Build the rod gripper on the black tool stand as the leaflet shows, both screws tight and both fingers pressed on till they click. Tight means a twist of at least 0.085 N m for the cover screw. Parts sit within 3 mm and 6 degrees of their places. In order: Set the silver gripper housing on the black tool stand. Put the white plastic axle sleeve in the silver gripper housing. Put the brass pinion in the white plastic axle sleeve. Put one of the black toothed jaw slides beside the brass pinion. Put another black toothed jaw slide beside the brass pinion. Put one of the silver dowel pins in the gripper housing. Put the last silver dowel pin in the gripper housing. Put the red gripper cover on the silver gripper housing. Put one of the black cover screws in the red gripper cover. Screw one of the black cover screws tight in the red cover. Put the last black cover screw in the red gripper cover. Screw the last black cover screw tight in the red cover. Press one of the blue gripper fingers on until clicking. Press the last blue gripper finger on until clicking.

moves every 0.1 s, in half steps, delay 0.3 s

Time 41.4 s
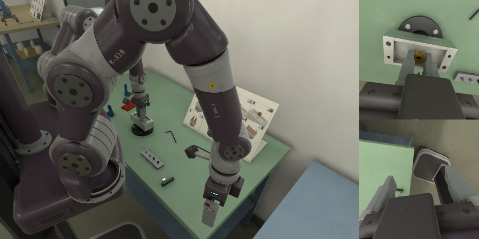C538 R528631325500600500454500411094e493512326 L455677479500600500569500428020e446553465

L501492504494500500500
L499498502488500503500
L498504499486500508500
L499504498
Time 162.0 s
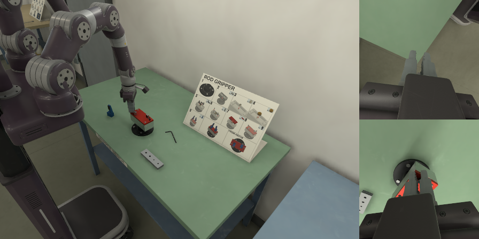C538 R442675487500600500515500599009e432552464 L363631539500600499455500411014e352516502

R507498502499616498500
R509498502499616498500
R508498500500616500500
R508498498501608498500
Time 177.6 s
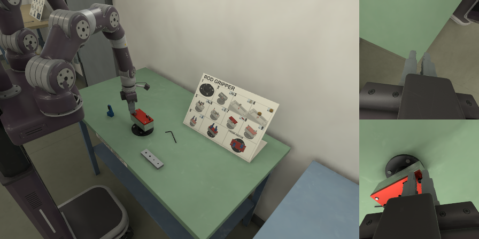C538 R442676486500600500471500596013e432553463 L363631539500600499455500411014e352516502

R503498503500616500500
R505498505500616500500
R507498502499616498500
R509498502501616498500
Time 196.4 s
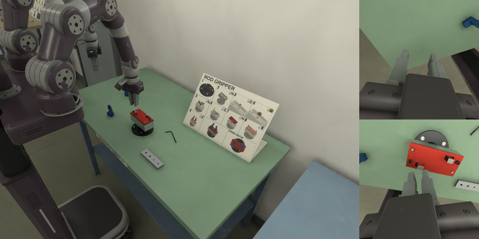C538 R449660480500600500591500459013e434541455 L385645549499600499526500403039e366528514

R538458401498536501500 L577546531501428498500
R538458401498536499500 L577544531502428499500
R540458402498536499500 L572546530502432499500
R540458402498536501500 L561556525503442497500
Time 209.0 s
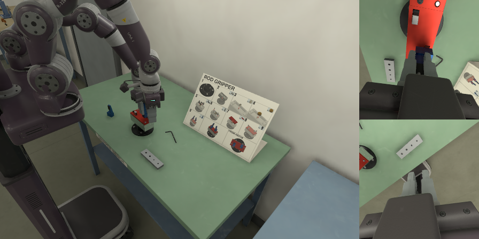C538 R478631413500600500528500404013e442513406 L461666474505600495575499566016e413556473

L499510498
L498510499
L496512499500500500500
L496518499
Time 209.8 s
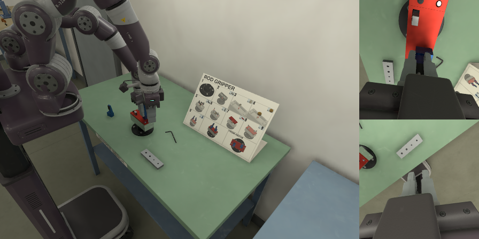C538 R478631413500600500528500404013e442514406 L461668473506600497575498566016e414558473

hold
L498514501
L498506499
L498500499
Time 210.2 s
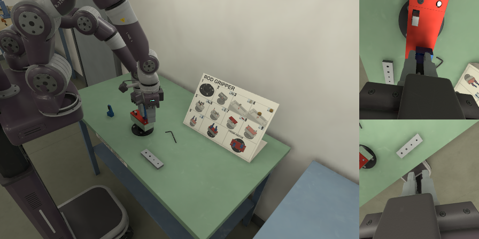C538 R477631413500600500528500404013e442514406 L461668473506600497575498566016e414558473

L498498499
L496494499
hold
L496494501
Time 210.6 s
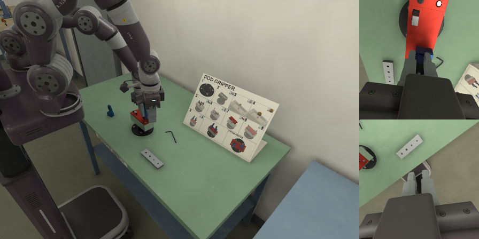C538 R478631413500600500528500404013e442514406 L461668473505600496575499566016e414558473

hold
hold
hold
L498496501
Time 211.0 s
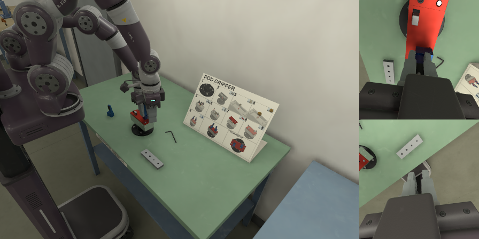C538 R478631413500600500528500404013e442513406 L461668473505600496575499566016e414558473

L498500501502500499513
hold
L496500499500500500500
hold
L496498501
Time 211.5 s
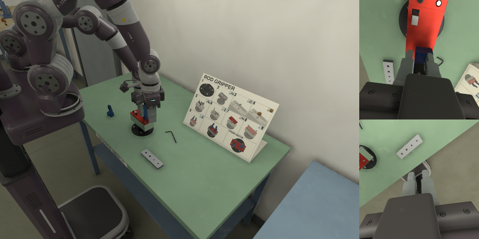C538 R478631413500600500528500404013e442513406 L461668473505600496575499566029e414558473

L496486501
L498468501
L498440501
L498416501500500500509
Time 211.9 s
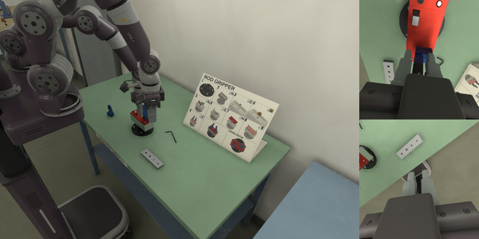C538 R478631413500600500528500404013e442513406 L461668473505600496575499566029e414558473

L492402502500504500500
L482400509501512502500
L452428529501532502500
L422464550503552503500
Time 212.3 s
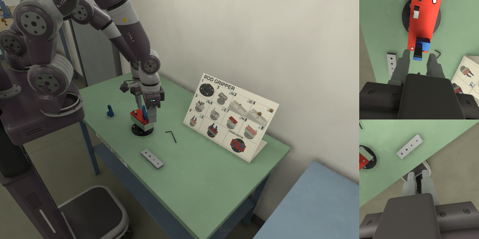C538 R478631413500600500528500404013e442513406 L461654473506600496575498566038e411548473

L406486558503562503500
L400496560503564503500
L400498560503564503500
L402498559503564503500
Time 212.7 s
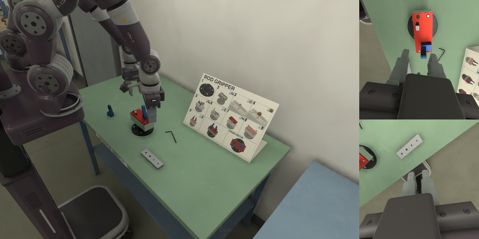C538 R478631413500600500528500404013e442514406 L449641481504600496591498542038e402534476

L402502561504566501500
L400508560504566501500
L407528556504560501500
L418552549504552501500
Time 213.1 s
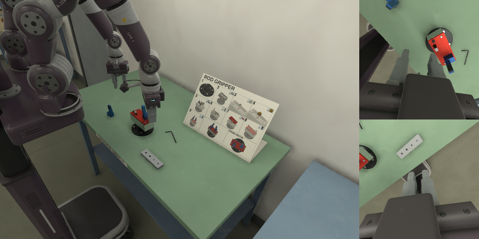C538 R478631413500600500528500404013e442514406 L428641494501600497600498495038e391527483

L441578534502538501500
L464594520502522501500
L482598509502510501500
L492592502
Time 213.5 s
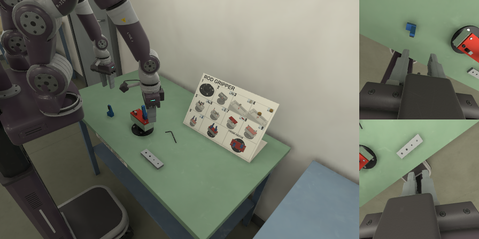C538 R478631413500600500528500404013e442514406 L412647504501600498590498457038e385527491

L496568499
L496540499
L496518499
hold
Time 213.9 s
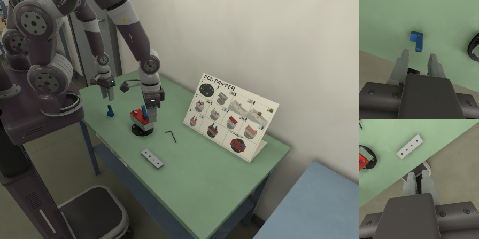C538 R478631413500600500528500404013e442514406 L407670507500600499586500448038e392544498

hold
hold
L498510499
L498524499502498499500
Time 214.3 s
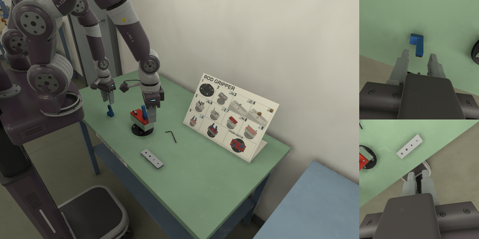C538 R478631413500600500528500404013e442513406 L407673506500600499586499448038e394549499

L498542499502494499500
L499556498502494499500
L498556499502494499500
L496548499502494499500e522546511
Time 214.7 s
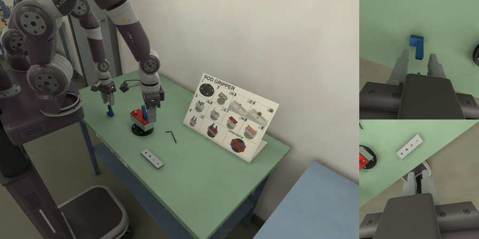C538 R478631413500600500528500404013e442514406 L407677506500600500586500449038e395551499

L498532499e519532507
L498520499
hold
L498502499
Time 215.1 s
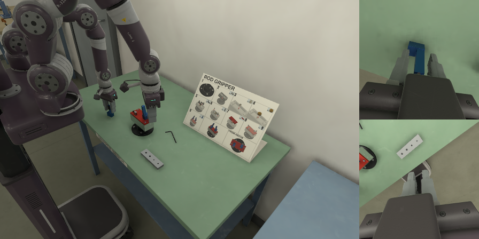C538 R478631413500600500528500404013e442513406 L407689506500600500588500453038e400562502

hold
L498498501500500500463
hold
hold
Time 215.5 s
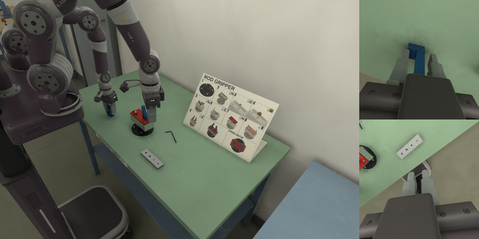C538 R478631413500600500528500404013e442513406 L407691506500600501588500453038e401565502

hold
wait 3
Re498500501 Le515500509
Re496502501 Le524500514
Re496502501 Le524500514
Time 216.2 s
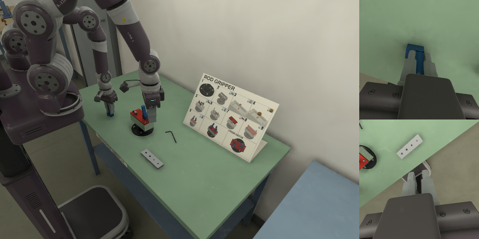C538 R478631413500600500528500404013e442513406 L407691506500600501588500453016e401565502

Re496502501 Le522500513
Re496502501 Le522502513
hold
hold
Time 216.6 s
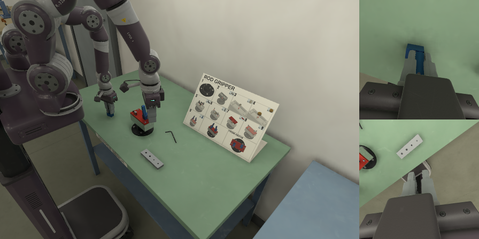C538 R478631413500600500528500404013e442514406 L407691506500600501588500453016e405564504

hold
L500488500
L502474499500498500500
L513454493500488500500
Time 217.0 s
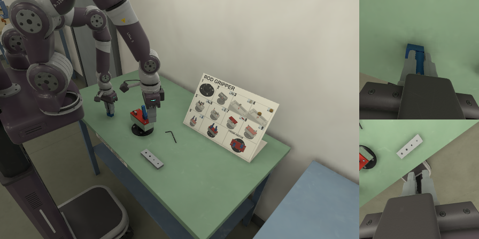C538 R478631413500600500528500404013e441514406 L407691506500600501588500453016e408564506

L526438487500478500500
L540442479500466500500
L551454474500458500500
L551462474498458501500
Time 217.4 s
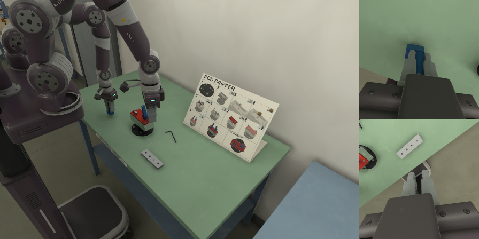C538 R478631413500600500528500404013e441514406 L409686506500600501590500457016e408559504

L542472479498468501500
L534478487500476500500
L526480489502478499500
L526480489502480501500
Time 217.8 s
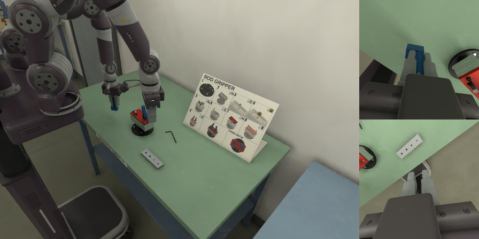C538 R478631413500600500528500404013e441514406 L418675500500600500599500484016e410549497

Re509496502 L526482487502480501500e501494487
L533476483500472500500
L552462472500454500500
L569450463500442500500
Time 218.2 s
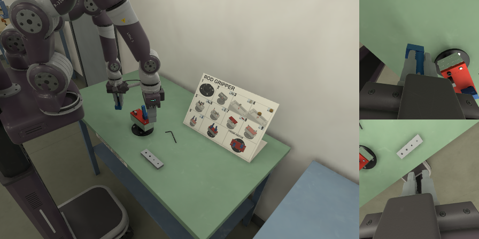C538 R478631413500600500528500404013e441514406 L425671497500600500600500501016e412545493

L576446459500438500500
L573458462499440498500
L560486469499448498500
L542510479499462498500
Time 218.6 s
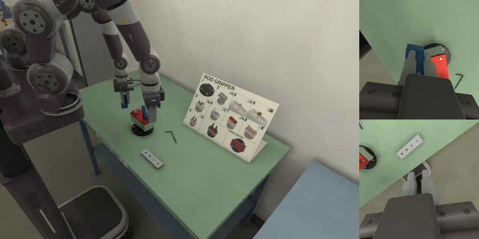C538 R478631413500600500528500404013e442513406 L436663492499600501595501533016e412541485

L520522490499482498500
L503520497499496498500
hold
hold
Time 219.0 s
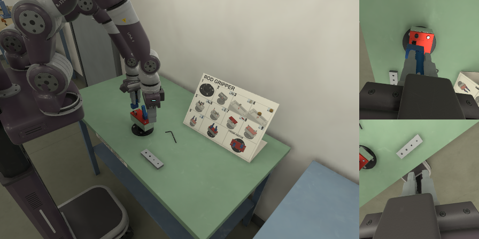C538 R478631413500600500528500404013e442513406 L450659485499600501575500566016e414543479

hold
L496500501
hold
hold
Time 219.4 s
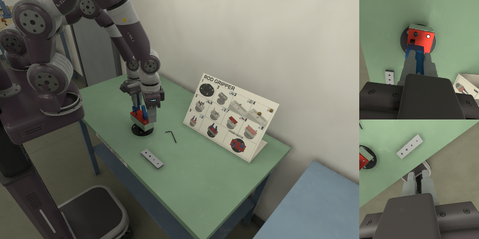C538 R478631413500600500528500404013e442513406 L451662485500600500574500567016e415545479

hold
L496500501
hold
hold
hold
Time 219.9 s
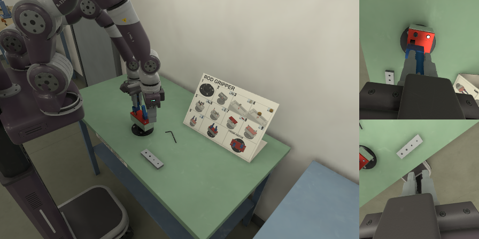C538 R478631413500600500528500404013e442513406 L451662485500600500574500567016e415545479

L500498500500498500500
L500500500500496500500
L500502500
L500502500
L498504501
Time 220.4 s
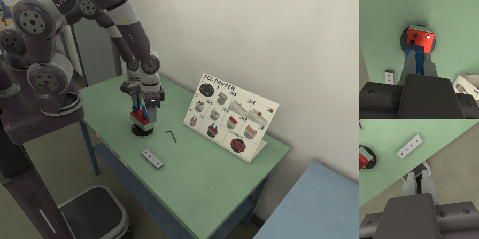C538 R478631413500600500528500404013e442513406 L451662485500600500574500568016e416546479

L498504501
L496504501
L496504499
hold
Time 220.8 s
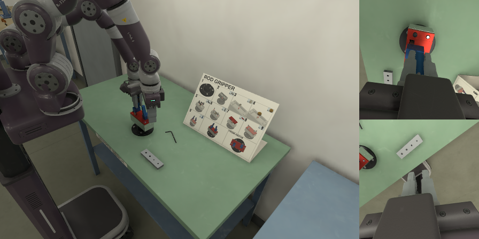C538 R478631413500600500528500404013e442513406 L451663485499600500573500569016e416547479

L498502501
hold
hold
hold
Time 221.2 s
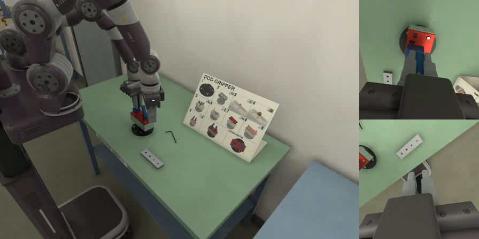C538 R478631413500600500528500404013e442513406 L451664485499600500573500569016e416548479

hold
hold
L498496499
hold
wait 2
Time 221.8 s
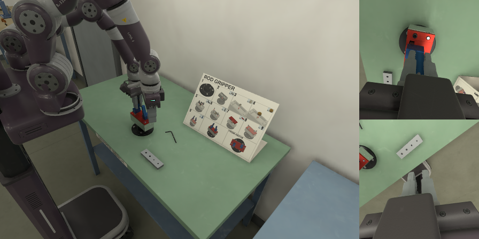C538 R478631413500600500528500404013e442513406 L451665485500600500573500569016e416548479

L496502501
L496508501
L496510501
L497508503
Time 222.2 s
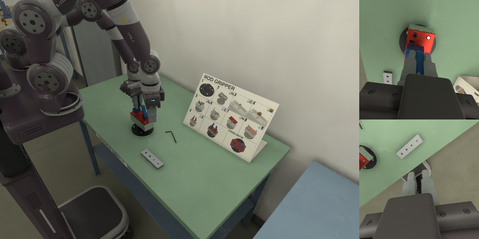C538 R478631413500600500528500404013e442513406 L451665485500600500573500568016e416548479

L497508503
L496510501
L498510501
L498514501
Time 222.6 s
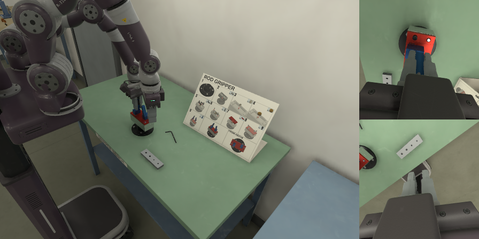C538 R478631413500600500528500404013e442513406 L451667485499600500573500569016e417549479

L496520501
L496522501
hold
L496522501
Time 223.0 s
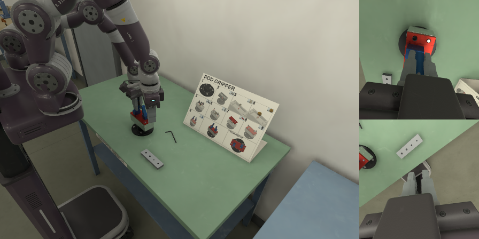C538 R478631413500600500528500404013e442513406 L451668485499600500573501568016e417551480

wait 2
L496512501
L496504501
L496498501
L498494501
L498492501
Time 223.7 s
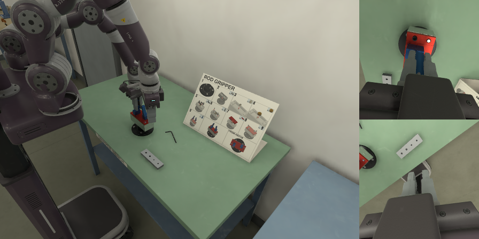C538 R478631413500600500528500404013e442514406 L451668485499600500573500569016e417551480

L498490501
hold
hold
L498494499
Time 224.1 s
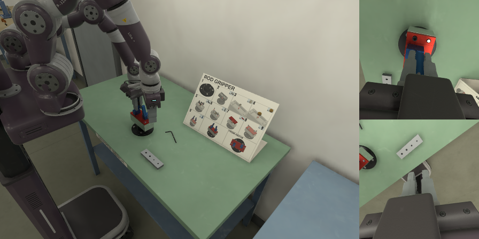C538 R478631413500600500528500404013e442513406 L451668485499600501573500568016e417550479

L498498499498500499512
hold
hold
L496500501500500500500
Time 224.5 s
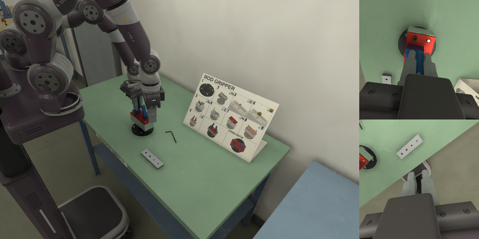C538 R478631413500600500528500404013e442513406 L451667485499600501573500569016e417550479

L496498501
L498488499
L498472499
L498448501
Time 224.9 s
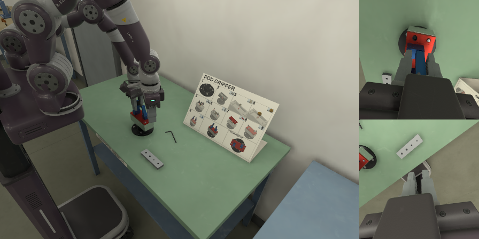C538 R478631413500600500528500404013e442513406 L451667485500600500573500569028e417550480

L494428502500500500540
L484416508500496500540
L468416519501492502540
L443442534499484502527
